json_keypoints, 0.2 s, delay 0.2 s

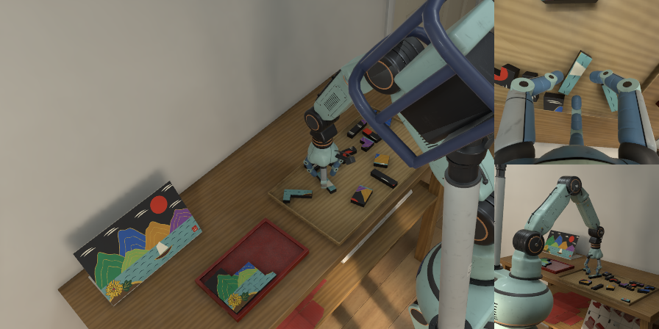R 455 -21 45, 0 1 -100, 31 95 1, 47, tips 0 -32 147, 27 16 146, -27 15 147. Base. Camera -226 748 1221, 56 -40 -73, -69 -71 -13
{"arm": {"points": [455.5, -21.9, 164.6, 444.5, -52.8, 44.4, 465.4, 10.7, 44.7], "thumb": [0.0, -31.8, 146.8], "index": [26.9, 15.9, 146.3], "middle": [-27.1, 15.4, 146.5]}, "base": [0.0, 0.0, 0.000]}

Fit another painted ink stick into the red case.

{"arm": {"points": [454.3, -22.2, 159.4, 443.4, -53.4, 39.3, 464.3, 10.1, 39.5], "thumb": [0.0, -31.6, 146.4], "index": [26.0, 15.1, 145.9], "middle": [-27.4, 15.5, 146.6]}, "base": [-0.1, -0.2, 0.000]}
